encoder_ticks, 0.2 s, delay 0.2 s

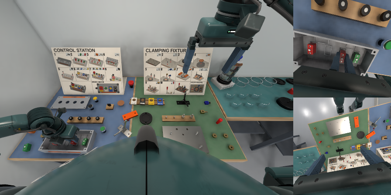R joints 96 44 -64 113 -73 115 -106, 377 -176 1241, 0 0 -100, 0 100 0, 110. L joints 60 84 -97 125 -116 63 46, 283 352 900, 0 0 -100, -3 -100 0, 15. Torso joints 506. Base. Head 0 50. Camera 106 0 1430, 64 0 -77, 0 -100 0
3141,2543,1316,3330,1216,3360,842,110,2731,3004,945,3475,729,2763,2577,15,506,0,0,2048,2048,2618

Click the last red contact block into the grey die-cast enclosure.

3141,2543,1315,3330,1216,3360,842,110,2715,2990,937,3461,711,2746,2586,0,506,0,0,2048,2046,2616
